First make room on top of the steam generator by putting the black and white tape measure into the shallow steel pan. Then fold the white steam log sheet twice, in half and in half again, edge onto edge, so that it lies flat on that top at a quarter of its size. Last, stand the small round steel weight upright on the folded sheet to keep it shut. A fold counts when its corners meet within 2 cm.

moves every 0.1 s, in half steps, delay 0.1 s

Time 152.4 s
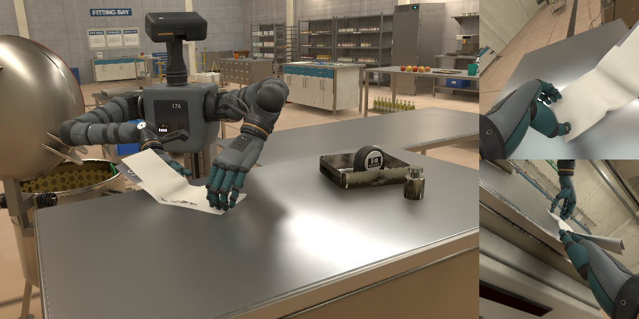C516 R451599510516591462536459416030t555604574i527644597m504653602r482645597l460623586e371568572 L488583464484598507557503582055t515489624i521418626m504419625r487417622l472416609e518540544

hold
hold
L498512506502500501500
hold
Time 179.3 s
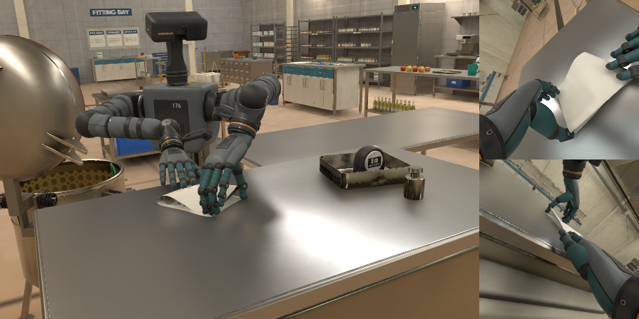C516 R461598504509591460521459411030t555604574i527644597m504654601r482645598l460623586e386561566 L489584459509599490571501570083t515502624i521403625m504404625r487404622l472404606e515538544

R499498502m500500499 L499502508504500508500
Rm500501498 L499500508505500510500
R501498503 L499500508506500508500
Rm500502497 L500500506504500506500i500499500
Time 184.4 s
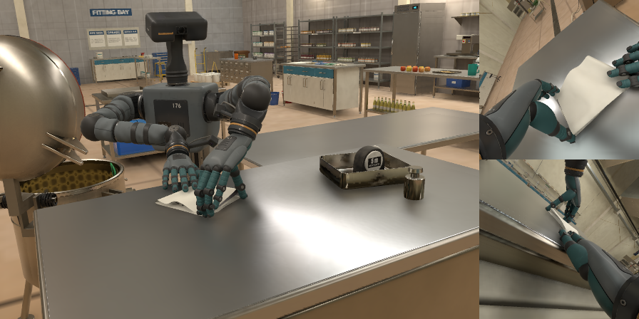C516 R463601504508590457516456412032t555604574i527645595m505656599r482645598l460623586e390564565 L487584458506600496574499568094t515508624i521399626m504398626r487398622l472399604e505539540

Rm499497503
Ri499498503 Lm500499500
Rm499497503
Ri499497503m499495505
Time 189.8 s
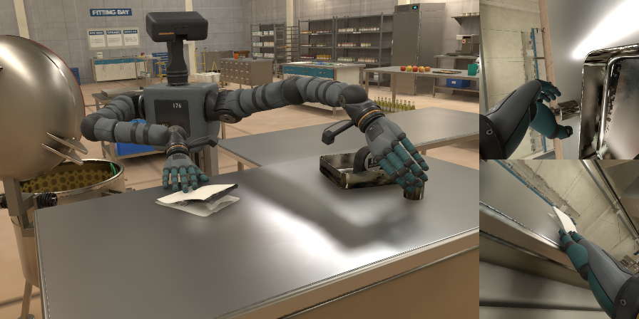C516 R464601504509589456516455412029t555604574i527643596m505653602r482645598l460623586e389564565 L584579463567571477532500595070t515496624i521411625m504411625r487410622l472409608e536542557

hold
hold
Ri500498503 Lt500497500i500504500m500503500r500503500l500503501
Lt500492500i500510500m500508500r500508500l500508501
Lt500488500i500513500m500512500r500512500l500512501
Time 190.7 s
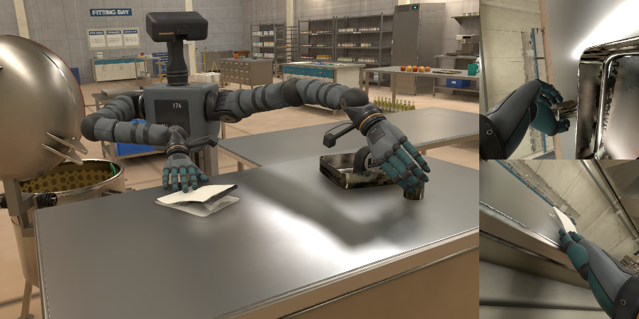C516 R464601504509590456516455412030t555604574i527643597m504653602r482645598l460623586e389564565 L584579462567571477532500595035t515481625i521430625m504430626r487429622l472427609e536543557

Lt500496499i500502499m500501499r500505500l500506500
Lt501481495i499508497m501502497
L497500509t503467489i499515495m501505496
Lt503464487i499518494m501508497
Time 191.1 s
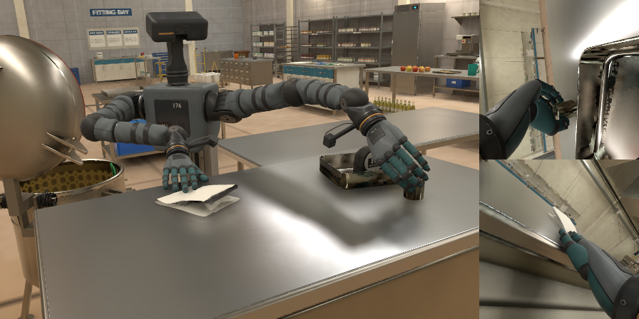C516 R464601504509589456516455412029t555604574i527643597m504653602r482645598l460623586e389564565 L585579463567571477532500595032t515478624i521430625m504430625r487434622l472433609e536543557

Lt503464487i499522493m500513496r500501500l500501500
Li499523493r500503500l500503500
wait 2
Rm499497505
hold
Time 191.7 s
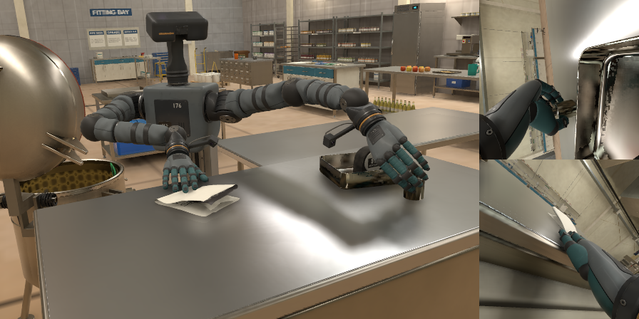C516 R464601504509589456516455412030t555604574i527643597m504653602r482645598l460623586e389564565 L584579462567571477532500595031t515477624i521431625m503431625r487437622l472436609e536543557

Ri501498504
L495498509
Rm499497503
hold
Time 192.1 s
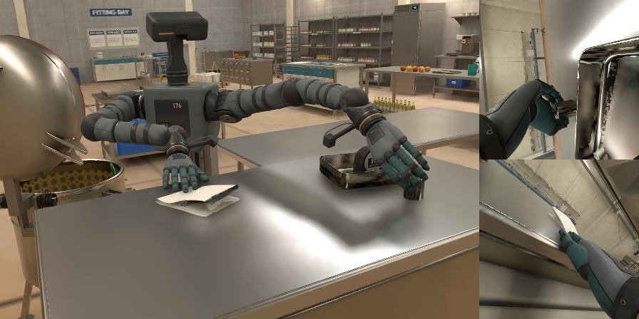C516 R464601504509589456516455412030t555604574i527644597m504654602r482645598l460623586e389564565 L584579463567571477532500595031t515477624i521431625m503431625r487437622l472436609e537542558

Ri501498502 L496498507
Rm500496504
hold
Ri500497503
L496488507
L494468506
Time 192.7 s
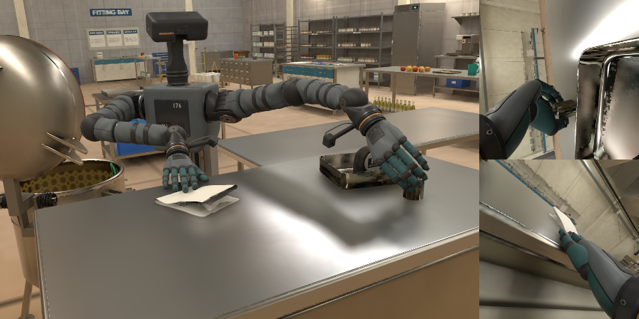C516 R464601504509590456516455412030t555604574i527644597m504654602r482645598l460623586e389564565 L584579463567571477532500595031t515477624i521430625m503431625r487437622l472436609e536542557

L490442503
L482418504
L466424506500506500500
L447448507500512500500
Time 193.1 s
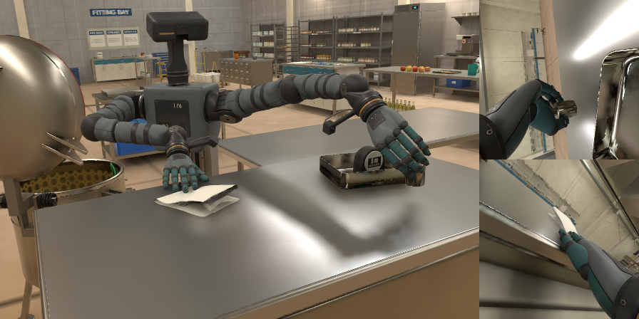C516 R464601504509589456516455412030t555604574i527643597m504653602r482645598l460623586e389564565 L583566462567571477533500594031t515477624i521431625m503431625r487437622l472436609e533538555

L433472511500514500500e514470532
L419484515498518499500e523472539
L404492514500524500500e519482532
L397496512500526500500e513490523
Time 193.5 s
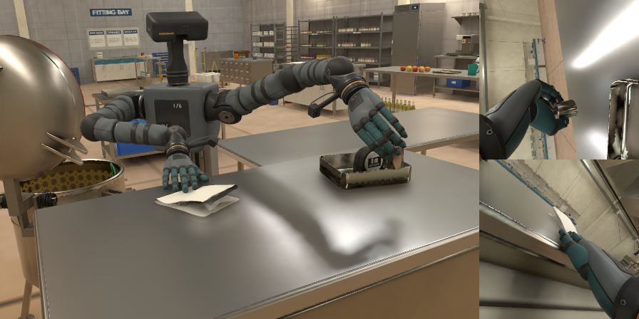C516 R464601504509590456516455412030t555604574i527644597m504653602r482645598l460623586e389564565 L567561462563571468545500589031t516477624i521431625m503431625r487437622l472436609e538532564

L395496511500526500500e508492515
L395496511500526500500e501492509
L397496512500526500500e497492503
L397496510499526502500e494492498
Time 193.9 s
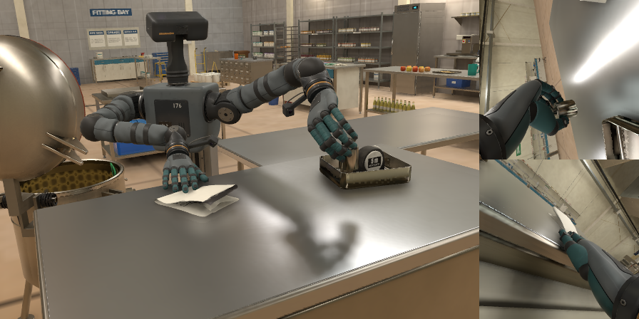C516 R464601504509590456516455412030t555604574i527644597m504653602r482645598l460623586e389564565 L544561463556571457562499579031t516477624i521431625m503431625r487437622l472436609e539529568

L399494510499526502500
L399496510500526500500
L399496510500526500500
Ri499497504 L398496508499526502500
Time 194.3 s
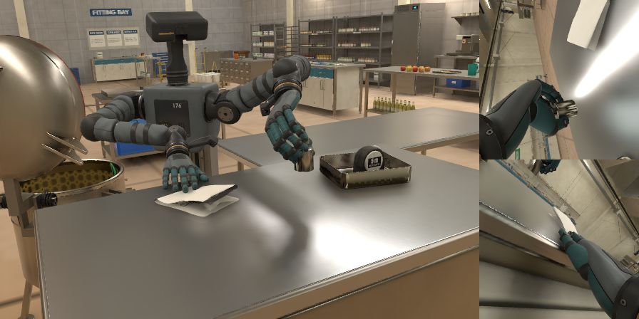C516 R464601504509590456516455412030t555604574i527644597m504653602r482645598l460623586e389564565 L522561463546571446576499565031t516477624i521431625m503431625r487437622l472436609e537527567

L398496508499528502500
L399496510500526500500
L400496508500526500500
Ri499497503 L409500507500522500500
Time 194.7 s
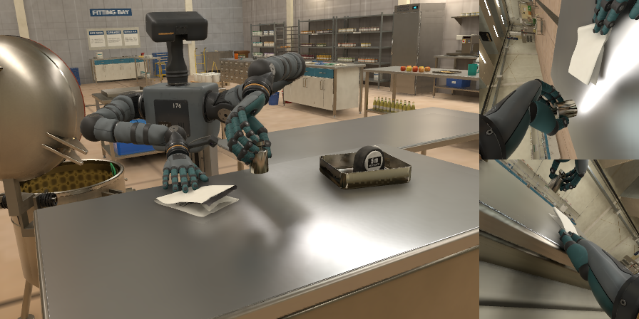C516 R464601504509589456516455412030t555604574i527644597m504653602r482645598l460623586e389564565 L500561463535571438588500548031t516477624i521431625m503431625r487437622l472436609e532525563

L422506507500518500500
L436510508499512502500
L449516506499506502500
L460520506500504500500
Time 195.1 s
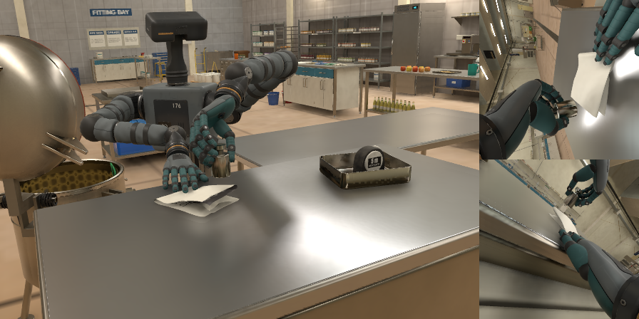C516 R464601504509589456516455412030t555604574i527644597m504653602r482645598l460623586e389564565 L483563464527571435593500538031t516477624i521431626m503431625r487437622l472436609e527523559

L468520506
L479512506
hold
hold
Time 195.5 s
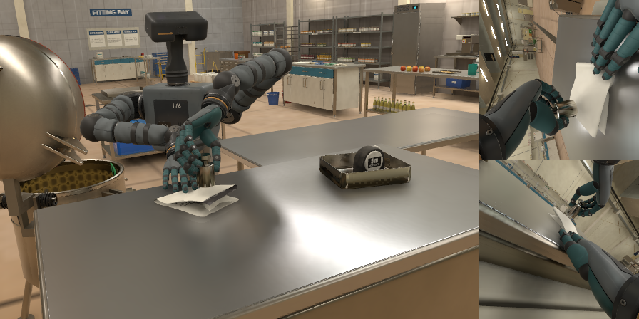C516 R464601504509589456516455412030t555604574i527644597m504653602r482645598l460623586e390564565 L477567464526571435593499537031t516477624i521431626m503431625r487437622l472436609e524522558

hold
Rm501496505
L499496504
L501496503
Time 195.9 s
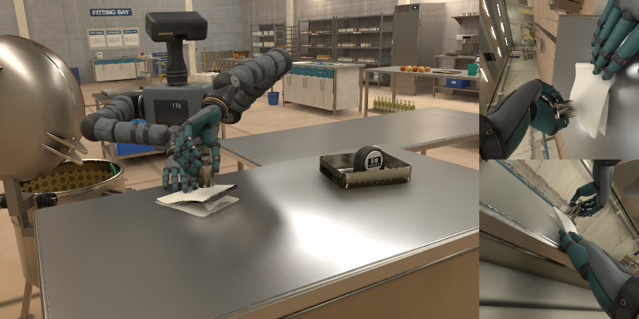C516 R464601504509589456516455412030t555604574i527644597m504654602r482645598l460623586e390564565 L478567463526571435593500537031t516477624i521431626m503431625r487437622l472436609e524522558

Ri500497503
hold
hold
Rm500496504 L498508506497500501500
L498520506
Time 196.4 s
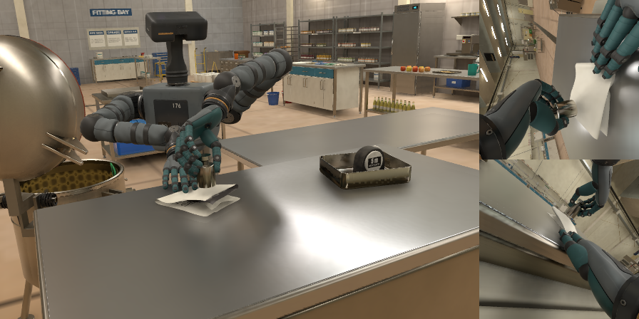C516 R464601504509589456516455412030t555604574i527643597m505653602r482645598l460623586e390564565 L478568463526571434593500537031t515477624i521431626m503431625r487437622l472436609e524523557

L498524506e492502493
L499522504i499524492m501512496e490500492
Rm500496504 L499518502
L499518502
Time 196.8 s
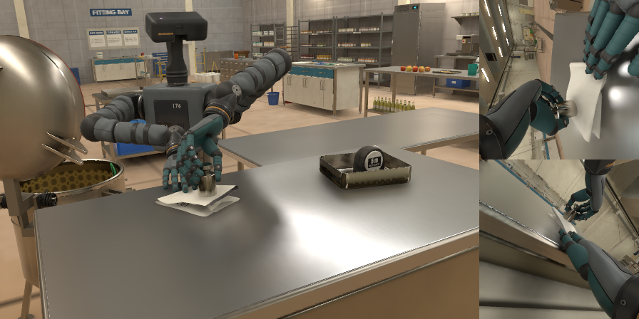C516 R464601504509589456516455412030t555604574i527643597m504653602r482645598l460623586e390564565 L478573463526571434593500537031t515477624i522431626m504431625r487437622l472436609e523523557

L501516503
L499512504
L499510504
L498510506
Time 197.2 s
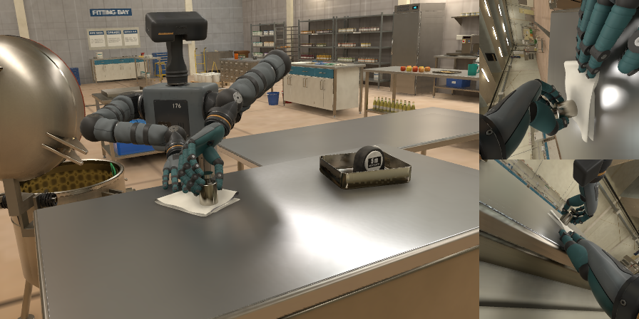C516 R464601504509589456516455412030t555604574i527643597m504653602r482645598l460623586e390564565 L479577462525571434593501537031t515477624i522431626m504431625r487437622l472436609e523523556

L498506506
Ri499497503
hold
hold
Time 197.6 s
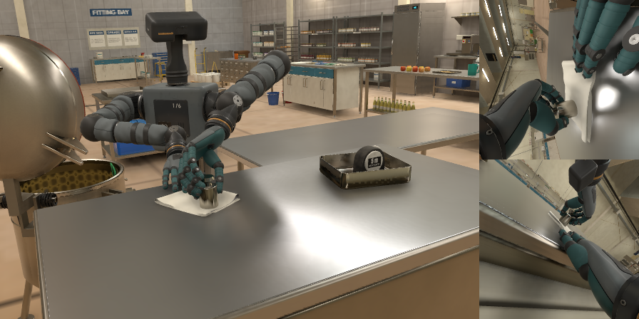C516 R464601504509590456516455412029t555604574i527643597m504653602r482645598l460623586e390564565 L479578462525571434593501536031t515477624i522431625m504431625r487437622l472436609e523523556

L498502506t501482495i499512497m500506498
Lt501500500i500501500m500501500
Lt500501500i500499500m500499500r500499500l500499500
Lt500501500i500498500m500498500r500498500l500498500
Lt500501500i500498500m500497500r500497500l500497500
Lt500502500i500497500m500497500r500496500l500496500
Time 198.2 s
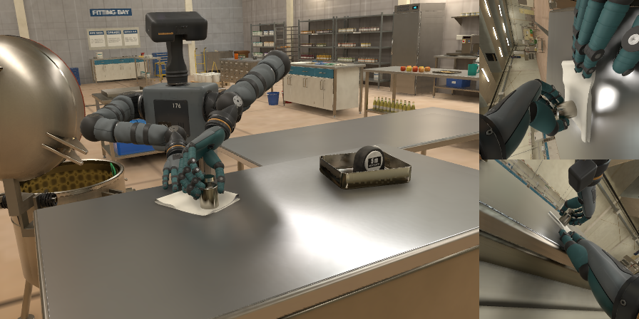C516 R464601504509590456516455412029t555604574i527643597m504653602r482645598l460623586e390564565 L479579462525571434593501536036t515480624i522429626m504428626r487436622l472434609e523524556

Ri500498503 Lt500507500i500492500m500492500r500489500l500487500
Lt500510500i499488500m500488500r500483500l499482500
Li499491500m500491500r500485500l500485500
Lt500504500m500496499
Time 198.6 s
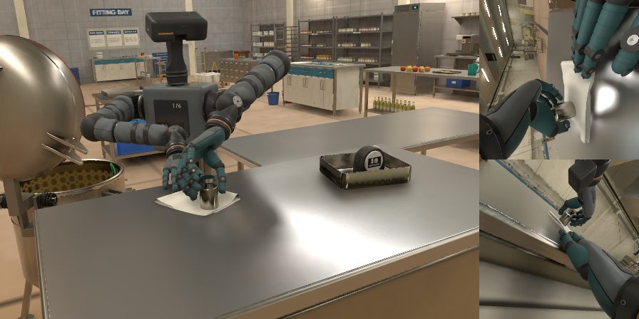C516 R463601504509590456516455412030t555604574i527644597m504653602r482645598l460623586e390564565 L479579462526571434593500536054t515488624i522419626m504418626r487422622l471418609e523524556

Ll501498500
hold
hold
Ri499497503
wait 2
R497494503 L497476508
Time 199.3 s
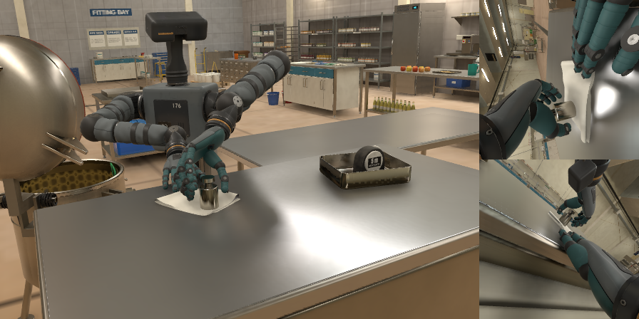C516 R464601504509589456516455412030t555604574i527643597m504653602r482645598l460623586e390564565 L479579462526571434593500536058t515490624i521417626m504416625r487416622l472414609e523524556

R497486503 L494454511
R495480503 L494442513
R490476503502498501500i500500501m500499502 L498440512
R482476502502494501500i501502498m500501499 L513444498
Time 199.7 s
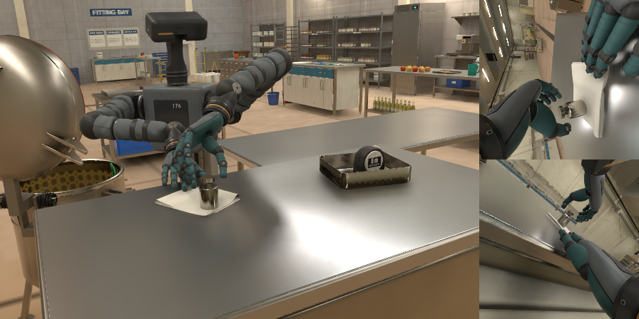C516 R463598504509590458517457411027t555604574i526641600m504650606r482645598l460623586e389561565 L478568464526571434593500536058t515490624i521417626m504416625r487416622l472414609e525522558

R475478500502490501500m500503497 L527450482
R473482497501490503500 L544460464
R475484498501492503500i500499500m500502498 L554466453
R485490501i500503496m500501499 L557472452498500499500
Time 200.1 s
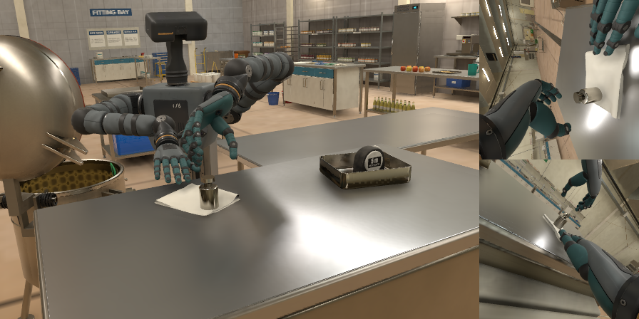C516 R457594503510591460524458412028t555604574i526640602m504653603r482645598l460623586e382558567 L488558456525571434593501537058t515490624i521417626m504416625r487416622l472414609e525527555

L553472457
L541476467
L529484478
L513490492
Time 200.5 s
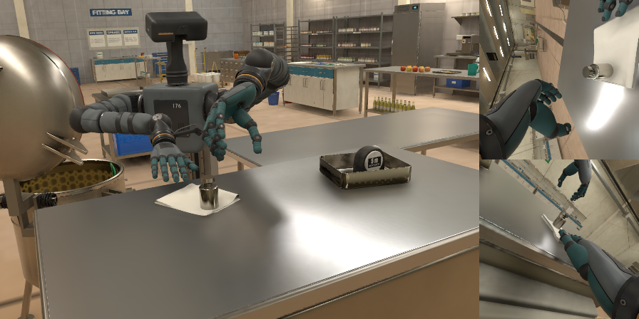C516 R457593503510591460524458412028t555604574i526640601m504654602r482645598l460623586e382558567 L498554447525571434593501536058t515490624i521417626m504416625r487416622l472414609e520530550

hold
hold
hold
hold
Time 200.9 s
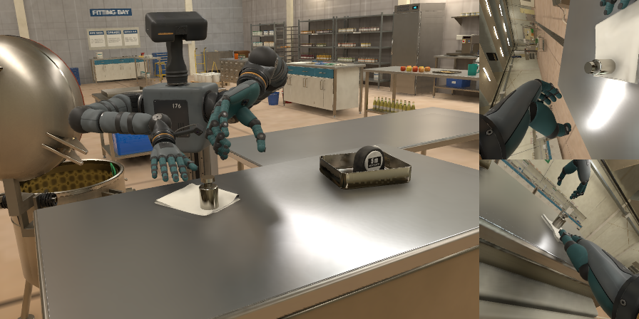C516 R457593503510591460524458412028t555604574i526641601m504654602r482645598l460623586e382558567 L498553447526570434593500537058t515490624i521417626m504416625r487416622l472414609e520530549

hold
L498500506
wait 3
R478492514498498499500 L512498521
R457484521499494497500i500499500 L527494539
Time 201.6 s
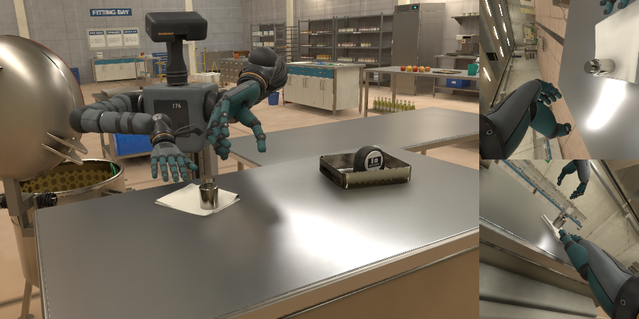C516 R455593504511591459525458413028t555604574i526641601m504654602r482645598l460623586e380557568 L499554448526570434593500537058t515490624i521417626m504416625r487416622l472414609e522530551

R442480527499494497500i500503496 L540490556
R437480529500494500500 L550490565
R435478529500492500500 L555492569
R439478526500492500500 L555492569
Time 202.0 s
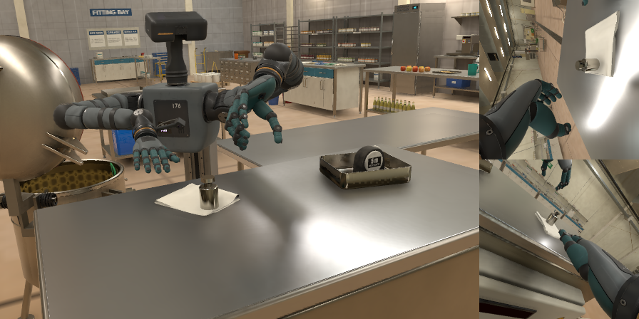C516 R442588509514590459529457414028t555604574i526641601m504654602r482645598l460623586e365555575 L510552460526570433593501536058t515490624i521417626m504416625r487416622l472414609e536532562

R448484523500494500500 L555490569502500501500
R460488518500496500500 L555490567
R478492509i500499500 L554492565
Ri501503496 L550492559
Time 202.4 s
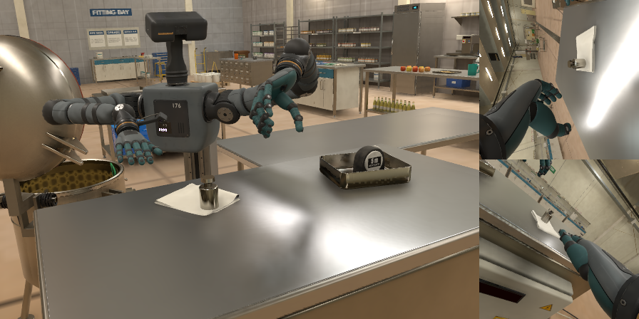C516 R434585512515590459532457416028t555604574i526640601m504654602r482645598l460623586e357553581 L522550475525570433593501536058t515490624i521417626m504416625r487416622l472414609e546540572

R499500502 L537492546
L525494532
L511496518
hold
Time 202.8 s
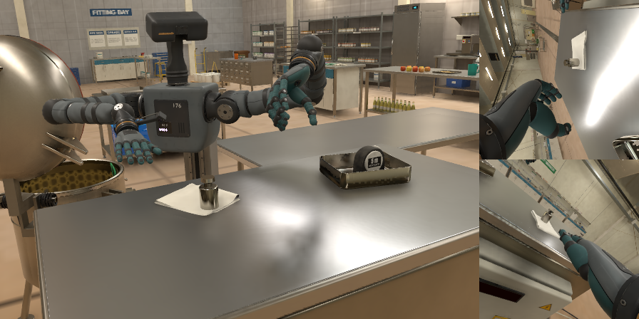C516 R434586512515590460532457415028t555604574i527641600m504654602r482645598l460623586e357553581 L528549481525570433593501536058t515490624i521417626m504416625r487416622l472414609e549546575

Ri500499500
Ri500503496
hold
hold
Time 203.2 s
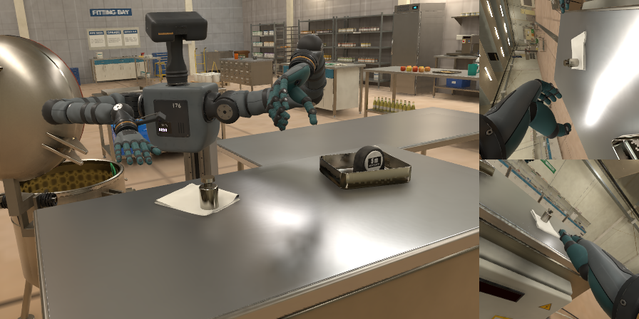C516 R434586512515590460532457415028t555604574i526641600m504654602r482645598l460623586e357553581 L528549481525570434593501536058t515490624i521417626m504416625r487416622l472414609e549546575

hold
Ri500499500
Ri500503496
hold
hold
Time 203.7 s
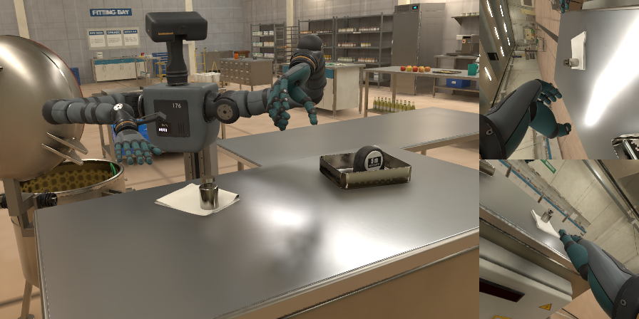C516 R434586512515590460532457415028t555604574i526640602m504654602r482645598l460623586e357553581 L528549481525570434593501536058t515490624i521417626m504416625r487416622l472414609e549546575

hold
Ri500499500
Ri501502497
Ri501503496
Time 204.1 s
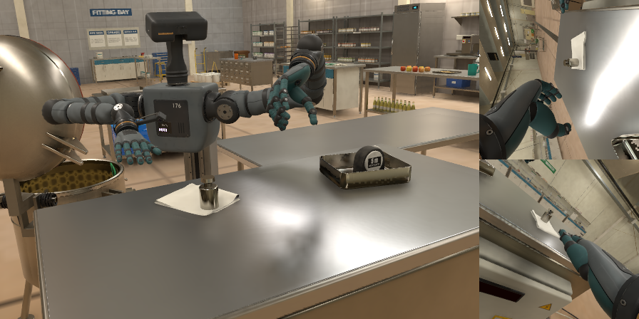C516 R434586512515590460532457415027t555604574i526639603m504654602r482645598l460623586e357553581 L528549481525570434593501536058t515490624i521417626m504416625r487416622l472414609e549546575

hold
hold
hold
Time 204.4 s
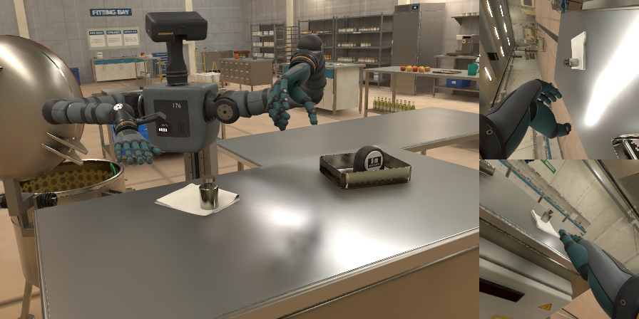C516 R434586512515590460532457415028t555604574i527640601m504654602r482645598l460623586e357553581 L528549481525570434593501536058t515490624i521417626m504416625r487416622l472414609e549546575

hold
hold
hold
hold
hold
hold
hold
hold
hold
hold
hold
hold
hold
hold
hold
hold
hold
Ri500499500
Ri500503496
hold
hold
hold
hold
hold
Ri500499500
Ri500503496
hold
hold
hold
Ri500499500
Ri501503496
hold
hold
hold
hold
Ri500499500
Ri500503496
Ri500503496
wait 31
Ri500499500
Ri500503496
hold
hold
hold
hold
hold
Ri500499500
Ri501503496
hold
hold
hold
hold
Ri500499500
Ri500503496
hold
hold
hold
Ri500499500
Ri500503496
hold
hold
Ri501503496
Ri500499500
Ri501503496
hold
hold
Ri500503496
Ri500499500
Ri500503496
hold
hold
hold
Ri500499500
hold
Ri500503496
hold
hold
hold
hold
hold
hold
hold
hold
hold
hold
hold
hold
hold
hold
hold
hold
hold
hold
hold
hold
hold
hold
hold
hold
hold
Ri500499500
Ri501503496
hold
hold
hold
Ri500503496
Ri500499500
Ri500503496
done
